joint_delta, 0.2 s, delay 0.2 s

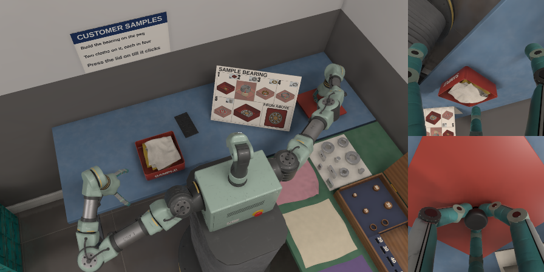R joints 88 64 -108 31 135 -95 -109, 441 -710 37, 0 0 -100, -23 97 0, 11, tips 0 -15 144, 11 7 144, -11 7 144. L joints 139 110 -111 133 -123 129 58, 260 431 166, 20 -22 -95, 27 95 -17, 142, tips 0 82 147, 71 -41 147, -71 -41 147. Torso joints 310. Base. Camera -449 309 1560, 50 -19 -84, -35 -94 1

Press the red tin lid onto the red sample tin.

R600557507565471405558489t500511495i483491489m517489489 L500501500500500500500500t500500500i499500500m501500500 B500500500
